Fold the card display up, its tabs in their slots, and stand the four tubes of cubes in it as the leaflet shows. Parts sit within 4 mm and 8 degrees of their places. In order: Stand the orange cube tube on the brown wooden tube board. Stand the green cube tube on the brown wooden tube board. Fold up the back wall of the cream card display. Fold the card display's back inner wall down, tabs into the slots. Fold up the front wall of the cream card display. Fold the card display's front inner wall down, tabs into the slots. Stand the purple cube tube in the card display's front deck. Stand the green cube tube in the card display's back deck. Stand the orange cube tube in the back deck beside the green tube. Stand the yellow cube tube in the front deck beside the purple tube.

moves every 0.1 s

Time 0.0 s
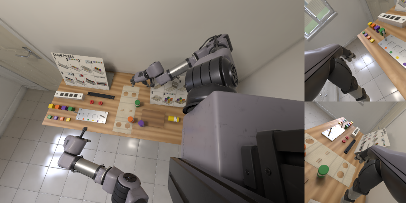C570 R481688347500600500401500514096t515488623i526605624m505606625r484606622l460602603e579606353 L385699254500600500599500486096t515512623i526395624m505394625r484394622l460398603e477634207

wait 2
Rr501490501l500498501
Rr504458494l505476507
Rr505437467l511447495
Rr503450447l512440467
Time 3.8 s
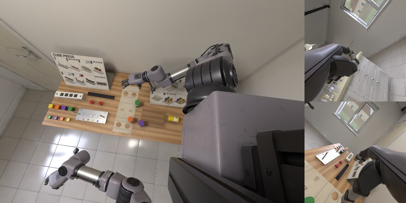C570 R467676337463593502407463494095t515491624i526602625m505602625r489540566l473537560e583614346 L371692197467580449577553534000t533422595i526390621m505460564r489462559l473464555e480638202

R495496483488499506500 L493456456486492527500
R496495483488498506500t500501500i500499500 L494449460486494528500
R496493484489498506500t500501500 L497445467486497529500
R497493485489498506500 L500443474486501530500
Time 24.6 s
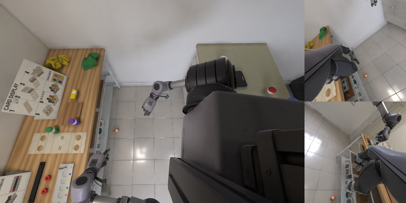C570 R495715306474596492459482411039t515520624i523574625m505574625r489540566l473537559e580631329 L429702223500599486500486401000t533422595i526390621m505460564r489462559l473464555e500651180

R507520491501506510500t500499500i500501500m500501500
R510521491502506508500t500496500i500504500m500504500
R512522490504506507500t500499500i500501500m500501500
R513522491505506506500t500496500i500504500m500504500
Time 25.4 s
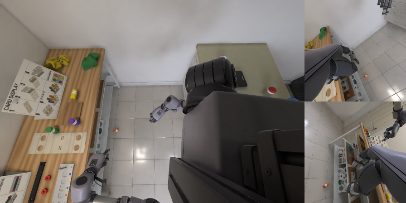C570 R507734298459590512446486417051t515514625i524580625m505580626r489540566l473537559e589636302 L429702223500599486500486401000t533422595i526390621m505460564r489462559l473464555e500651180

R527523484508505499500t500499500i500501500m500501500
R529522483508505498500t500495500i500504500m500504500
R532522482508504496500t500499500i500501500m500501500
R533521481508503494500t500496500i500504500m500504500
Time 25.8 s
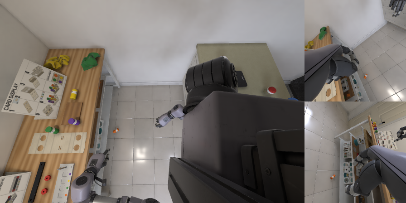C570 R520744291464590525440498420057t515511625i524583625m505583626r489540566l473537559e592636289 L429702223500599486500486401000t533422595i526390621m505460564r489462559l473464555e500651180

R532518481507503494500t500494500i501506500m500506500
R521511487505502496500t500493500i501507500m500507500
R507504495
hold
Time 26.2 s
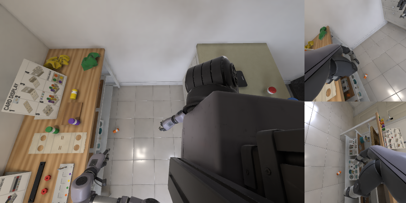C570 R527748287468590531439506421071t515504625i524590625m505590626r489540566l473537559e594635280 L429702223500599486500486401000t533422595i526390621m505460564r489462559l473464555e500651180

hold
hold
B501497504
R500500500 B503492512
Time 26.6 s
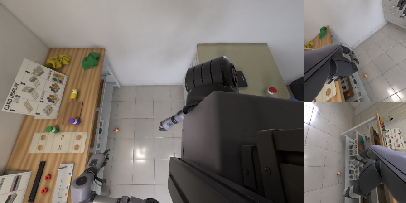C570 R527748287469590531439506421071t515504625i524590625m505591626r489540566l473537559e594635280 L429702223500599486500486401000t533422595i526390621m505460564r489462559l473464555e500651180

B506487521
B508482529
B510476537
B513472544
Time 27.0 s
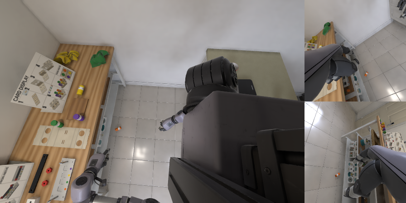C570 R527748287469590531439506421071t515504625i524590625m505591626r489540566l473537559e595635278 L429702223500599486500486401000t533422595i526390621m505460564r489462559l473464555e499651179

B515467552
B516464557
B518460564
B520457568
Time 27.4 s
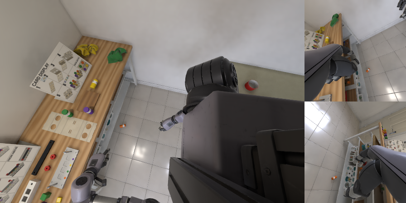C570 R527748287469590531439506421071t515504625i524590625m505591626r489540566l473537559e595635277 L429702223500599486500486401000t533422595i526390621m505460564r489462559l473464555e499651178

B522454572
B523452577
B524451579
B525449582
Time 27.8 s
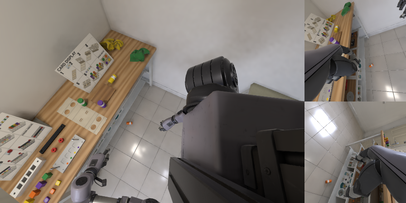C570 R527748287469590531439506421071t515504625i524590625m505591626r489540566l473537559e596635276 L429702223500599486500486401000t533422595i526390621m505460564r489462559l473464555e499651178

B525448583
B525449582
B524451579
B524451579
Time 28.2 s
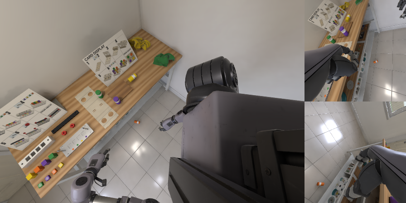C570 R527748287469590531439506421071t515504625i524590625m505591626r489540566l473537559e596635276 L429702223500599486500486401000t533422595i526390621m505460564r489462559l473464555e499651178

B524452578
B522454574
B520457568
B518461562
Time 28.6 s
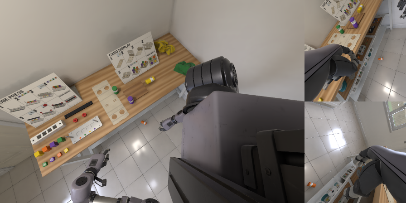C570 R527748287469590531439506421071t515504625i524590625m505591626r489540566l473537559e595635277 L429702223500599486500486401000t533422595i526390621m505460564r489462559l473464555e499651178

B517464557
B514468550
B512473544
B510477538
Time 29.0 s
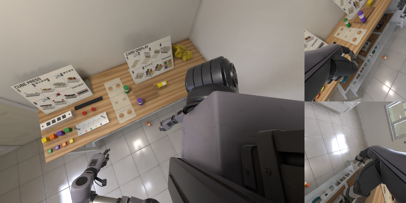C570 R527748287469590531439506421071t515504625i524590625m505591626r489540566l473537559e595635278 L429702223500599486500486401000t533422595i526390621m505460564r489462559l473464555e499651179

B508481529
B505487520
B503492512
hold
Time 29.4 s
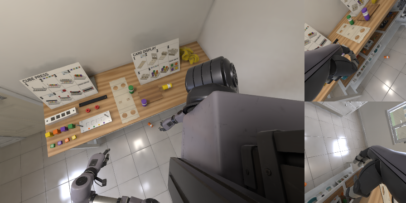C570 R527748287469590531439506421071t515504625i524590625m505591626r489540566l473537559e594635280 L429702223500599486500486401000t533422595i526390621m505460564r489462559l473464555e500651180

hold
hold
R500501500 L500501500
R500504500e500504500 L500504500e500504500
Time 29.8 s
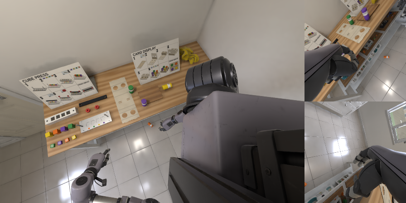C570 R527748287469590531439506421071t515504625i524590625m505591626r489540566l473537559e593635281 L429702223500599486500486401000t533422595i526390621m505460564r489462559l473464555e500651180

R500507500e500508500 L500507500e500508500
R500510500e501511500 L500511500e500512500
R500513500e501514500 L500513500e500514500
R500517500e500517500 L500517500e500517500
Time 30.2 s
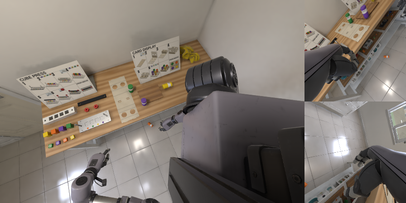C570 R527748287469590531439506421071t515504625i524590625m505591626r489540566l473537559e594634281 L429702223500599486500486401000t533422595i526390621m505460564r489462559l473464555e500650180

R500520500e499520500 L500520500e500519500
R500523500e498522500 L500523500e500520500
R500526500e496524500 L500525500e500521500
R500525500e497523500 L500524500e500521500
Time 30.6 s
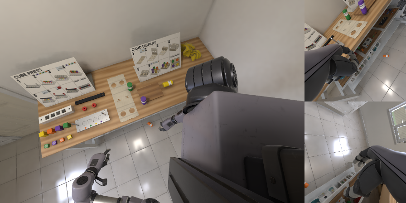C570 R527750287468590531439506421071t515504625i524590625m505591626r489540566l473537559e592634280 L429704223500599486500486401000t533422595i526390621m505460564r489462559l473464555e500650180

R500520500e500520500 L500520500e500520500
R500519500e501519500 L500519500e500520500
R500521500e500520500 L500521500e500520500
R500521500e499521500 L500522500e500520500
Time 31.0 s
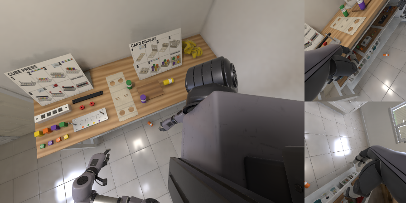C570 R527750287468590531439506421071t515504625i524590625m505591626r489540566l473537559e592635280 L429704223500599486500486401000t533422595i526390621m505460564r489462559l473464555e500650180

R500519500e501520500 L500520500e500520500
R501520500e501520500 L500519500e500520500
R500520500e501520500 L500519500e500521500
R499521500e500521500 L500521500e500521500
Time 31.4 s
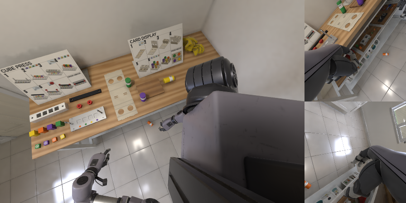C570 R527750287469590531439506421071t515504625i524590625m505591626r489540566l473537559e592635280 L429704223500599486500486401000t533422595i526390621m505460564r489462559l473464555e500650180

R500520500e500520500 L500520500e500521500
R500519500e501519500 L500519500e500520500
R501521500e500520500 L500521500e500520500
R500521500e500521500 L500521500e500520500
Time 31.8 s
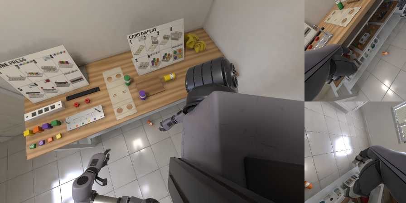C570 R527750287469590531439506421071t515504625i524590625m505591626r489540566l473537559e592635280 L429704223500599486500486401000t533422595i526390621m505460564r489462559l473464555e500650180

R500520500e500520500 L500520500e500521500
R500519500e501519500 L500518500e500520500
R500521500e499521500 L500521500e500520500
R500521500e500521500 L500521500e500520500
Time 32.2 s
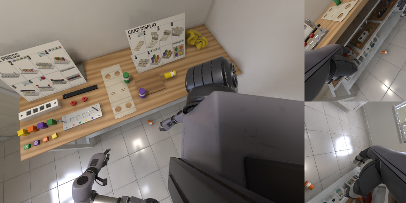C570 R527750287468590531439506421071t515504625i524590625m505591626r489540566l473537559e592635280 L429704223500599486500486401000t533422595i526390621m505460564r489462559l473464555e500650180

R500520500e501520500 L500520500e500520500
R500519500e501519500 L500519500e500520500
R500520500e500520500 L500520500e500520500
R500520500e500520500 L500520500e500520500
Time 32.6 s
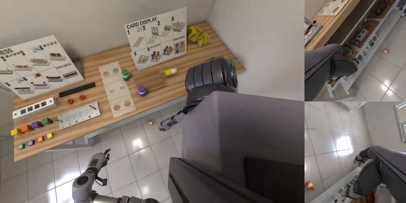C570 R527750287469590531439506421071t515504625i524590625m505591626r489540566l473537559e592635280 L429704223500599486500486401000t533422595i526390621m505460564r489462559l473464555e500650180

R500519500e501520500 L500519500e500520500
R500519500e501520500 L500520500e500520500
R500521500e500521500 L500521500e500521500
R500521500e500521500 L500521500e500521500
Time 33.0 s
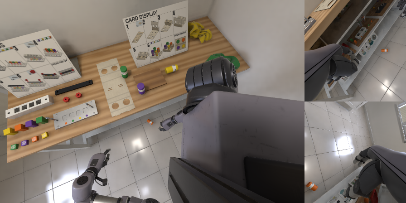C570 R527750287469590531439506421071t515504625i524590625m505591626r489540566l473537559e592635280 L429704223500599486500486401000t533422595i526390621m505460564r489462559l473464555e500650180

R500520500e500520500 L500520500e500520500
R500520500e500520500 L500520500e500520500
R500520500e500520500 L500520500e500520500
R500521500e500521500 L500521500e500521500
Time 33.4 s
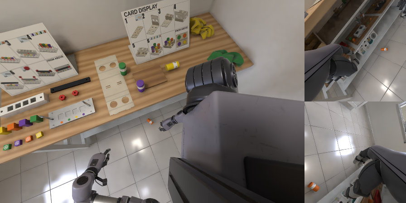C570 R527750287469590531439506421071t515504625i524590625m505591626r489540566l473537559e592635280 L429704223500599486500486401000t533422595i526390621m505460564r489462559l473464555e500650180

R500521500e500521500 L500521500e500521500
R500521500e500521500 L500521500e500521500
R500520500e500521500 L500520500e500521500
R500520500e500520500 L500520500e500521500
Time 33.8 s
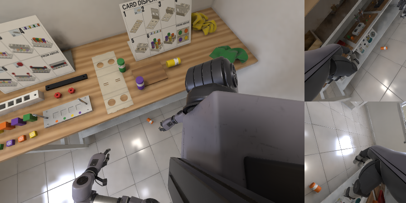C570 R527750287469590531439506421071t515504625i524590625m505591626r489540566l473537559e592634280 L429704223500599486500486401000t533422595i526390621m505460564r489462559l473464555e500650180

R500519500e501520500 L500519500e500521500
R500515500e504517501 L500515500e500520500
R500512500e504514501 L500512500e500517500
R500509500e502510501 L500509500e500511500
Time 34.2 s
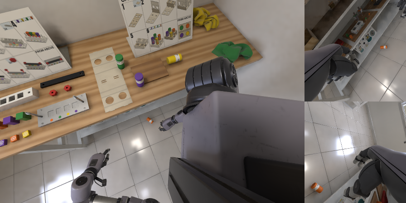C570 R527748287469590531439506421071t515504625i524590625m505591626r489540566l473537559e594634281 L429702223500599486500486401000t533422595i526390621m505460564r489462559l473464555e500650180

R500505500e500505500 L500505500e500505500
hold
R500501500
hold
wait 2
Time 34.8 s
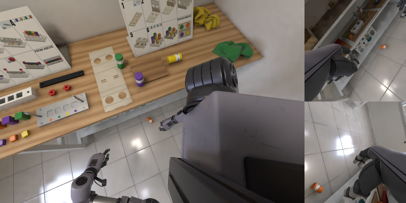C570 R527748287469590531439506421071t515504625i524590625m505591626r489540566l473537559e594635281 L429702223500599486500486401000t533422595i526390621m505460564r489462559l473464555e500651180

R500501500 L500502500
R500504500e500504500 L500505500e500504500
R500508500e500508500 L500508500e500508500
R500511500e500511500 L500511500e500512500
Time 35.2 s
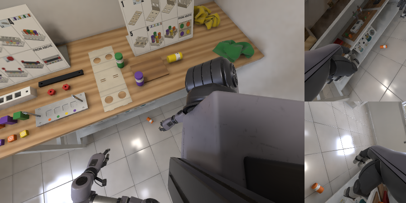C570 R527748287469590531439506421071t515504625i524590625m505591626r489540566l473537559e593634281 L429702223500599486500486401000t533422595i526390621m505460564r489462559l473464555e500650180

R500513500e500514500 L500513500e500514500
R500517500e500517500 L500517500e500518500
R500520500e500520500 L500520500e500520500
R500523500e498522500 L500523500e500521500
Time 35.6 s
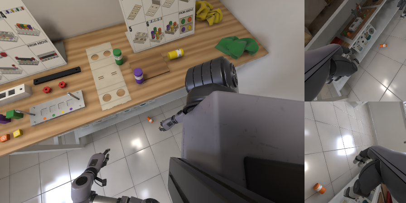C570 R527748287469590531439506421071t515504625i524590625m505591626r489540566l473537559e593634281 L429703223500599486500486401000t533422595i526390621m505460564r489462559l473464555e500650180

R500526500e496524500 L500526500e500521500
R500526500e496524500 L500526500e500521500
R500522500e499521500 L500521500e500520500
R500519500e501520500 L500519500e500520500
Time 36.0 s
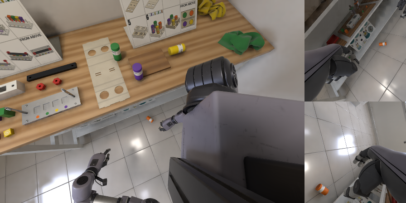C570 R527750287468590531439506421071t515504625i524590625m505591626r489540566l473537559e592635280 L429704223500599486500486401000t533422595i526390621m505460564r489462559l473464555e500650180

R500519500e501520500 L500519500e500520500
R500520500e500520500 L500520500e500520500
R500521500e499521500 L500521500e500521500
R500519500e501520500 L500519500e500520500
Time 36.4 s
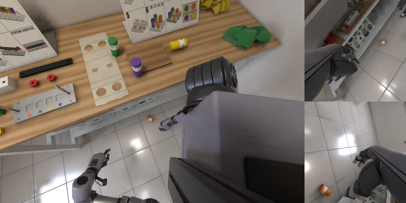C570 R527750287469590531439506421071t515504625i524590625m505591626r489540566l473537559e592635280 L429704223500599486500486401000t533422595i526390621m505460564r489462559l473464555e500650180

R500521500e500521500 L500521500e500521500
R500522500e499522500 L500522500e500521500
R500521500e500521500 L500521500e500521500
R500519500e501520500 L500519500e500520500
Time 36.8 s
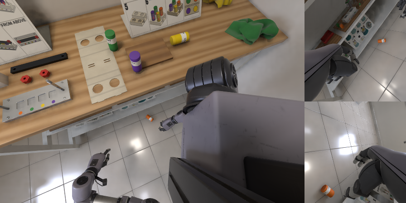C570 R527750287469590531439506421071t515504625i524590625m505591626r489540566l473537559e592635280 L429704223500599486500486401000t533422595i526390621m505460564r489462559l473464555e500650180

R500521500e500521500 L500521500e500520500
R500521500e500521500 L500521500e500520500
R500520500e500521500 L500520500e500521500
R500519500e501520500 L500519500e500521500
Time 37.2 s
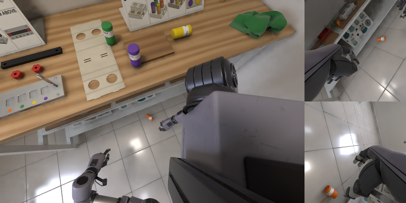C570 R527750287469590531439506421071t515504625i524590625m505591626r489540566l473537559e592635280 L429704223500599486500486401000t533422595i526390621m505460564r489462559l473464555e500650180

R500521500e500521500 L500521500e500520500
R500521500e499521500 L500521500e500521500
R500520500e500521500 L500520500e500521500
R500521500e500520500 L500521500e500520500
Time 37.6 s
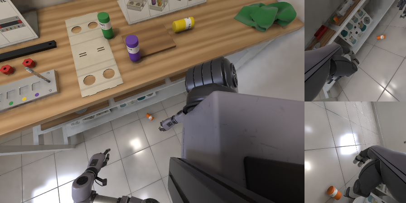C570 R527750287469590531439506421071t515504625i524590625m505591626r489540566l473537559e592634280 L429704223500599486500486401000t533422595i526390621m505460564r489462559l473464555e500650180

R500522500e500521500 L500522500e500521500
R500521500e500521500 L500521500e500521500
R501520500e501520500 L500519500e500521500
R500520500e500521500 L500520500e500521500
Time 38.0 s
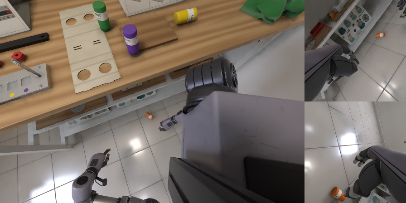C570 R527750287469590531439506421071t515504625i524590625m505591626r489540566l473537559e592635280 L429704223500599486500486401000t533422595i526390621m505460564r489462559l473464555e500650180

R500520500e500521500 L500521500e500521500
R500521500e500521500 L500521500e500521500
R500522500e499521500 L500522500e500521500
R500521500e500521500 L500521500e500521500
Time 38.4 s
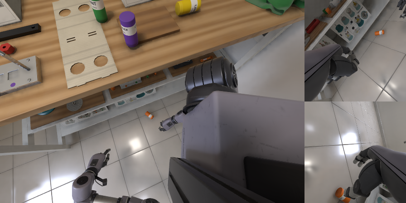C570 R527750287468590531439506421071t515504625i524590625m505591626r489540566l473537559e592635280 L429704223500599486500486401000t533422595i526390621m505460564r489462559l473464555e500650180

R500520500e500520500 L500520500e500520500
R500520500e500520500 L500520500e500520500
R500519500e500520500 L500520501e500520500
R500519500e501519500 L500519501e500520500
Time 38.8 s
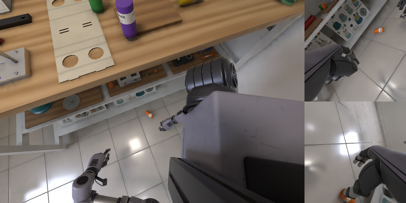C570 R527750287469590531439506421071t515504625i524590625m505591626r489540566l473537559e592634280 L429704223500599486500486401000t533422595i526390621m505460564r489462559l473464555e500650180

R500521500e500521500 L500521500e500521500
R500520500e500520500 L500520500e500521500
R500518500e502519501 L500517500e500520500
R500515500e504517501 L500514500e500520500
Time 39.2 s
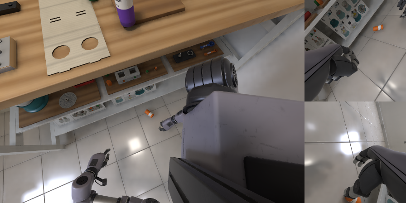C570 R527749287469590531439506421071t515504625i524590625m505591626r489540566l473537559e593634280 L429703223500599486500486401000t533422595i526390621m505460564r489462559l473464555e500650180

R500512500e503513501 L500512500e500516500
R500508500e501509500 L501509500e500510500
R500504500 L500505500e500504500
hold
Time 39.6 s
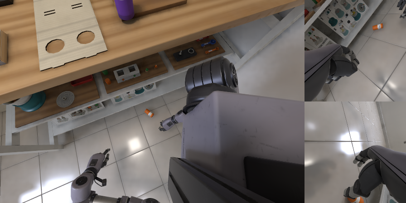C570 R527748287469590531439506421071t515504625i524590625m505591626r489540566l473537559e594635281 L429702223500599486500486401000t533422595i526390621m505460564r489462559l473464555e500651180

hold
hold
R484506514499500500500
R469510527
R460510533499501500500
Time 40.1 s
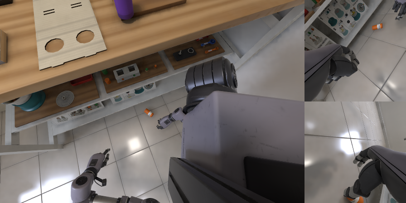C570 R521750292468590530439505421071t515504625i524590625m505591626r489540566l473537559e589638286 L429702223500599486500486401000t533422595i526390621m505460564r489462559l473464555e500651180

R459509532498501500500
R464510528
R470512525499500499500
R479515519
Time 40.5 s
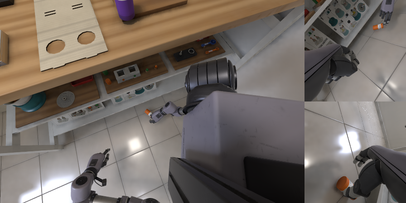C570 R505755305469591529438504422071t515504625i524590625m505591626r489540566l473537559e576645295 L429702223500599486500486401000t533422595i526390621m505460564r489462559l473464555e500651180

R484516514 L501500499
R492510507
R498503502
hold
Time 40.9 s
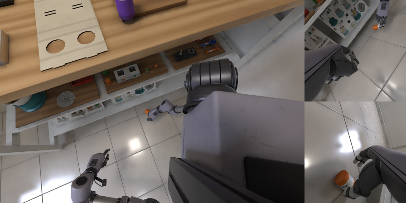C570 R501759309469591528438504422071t515504625i524590625m505591626r489540566l473537559e569648297 L429702223500599486500486401000t533422595i526390621m505460564r489462559l473464555e500651180

hold
hold
R499500500
R498500500
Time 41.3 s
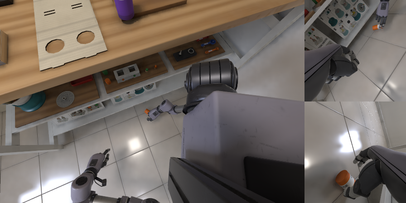C570 R501759309469591529438504422071t515504625i524590625m505591626r489540566l473537559e569648297 L429702223500599486500486401000t533422595i526390621m505460564r489462559l473464555e500651180

R498501500
hold
hold
hold
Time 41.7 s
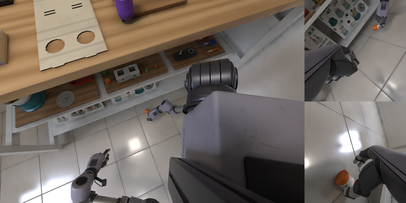C570 R501759309469591529438504422071t515504625i524590625m505591626r489540566l473537559e568649297 L429702223500599486500486401000t533422595i526390621m505460564r489462559l473464555e500651180

R500507503501500502500t500501500i500499500
R499514505501500503500t500506500i500497500m500497499r500500499
R497516504501500502500t500501500i500498500m500499500r500501500
R495515503t500503500i500496500m500496500
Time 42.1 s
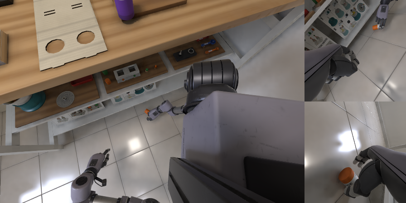C570 R500765311466589530438503422067t515507625i524588625m505589625r489540566l473537559e562651297 L429702223500599486500486401000t533422595i526390621m505460564r489462559l473464555e500651180

R495514504t500502500i500498500m500498500
R495513505t500511499i500495500m500495499r500500498l500500499
R497508504t500501500i500498500m500498500r500499500l500500501
Rt500505500i500496500m500496500l500501500
